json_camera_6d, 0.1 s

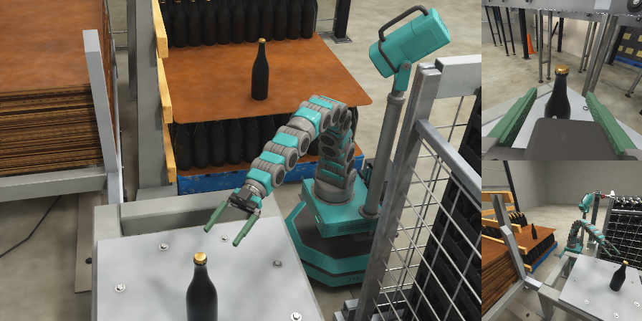R -49 193 1349, -53 68 -50, -84 -34 42, 80. Camera 1762, 2 -80 -60
{"arm": {"position": [-0.049, 0.193, 1.349], "rotation": [-0.117, -0.642, -0.758, -0.839, -0.344, 0.421], "gripper": 0.080}}

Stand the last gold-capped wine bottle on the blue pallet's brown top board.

{"arm": {"position": [-0.050, 0.195, 1.348], "rotation": [-0.116, -0.643, -0.757, -0.839, -0.344, 0.420], "gripper": 0.080}}
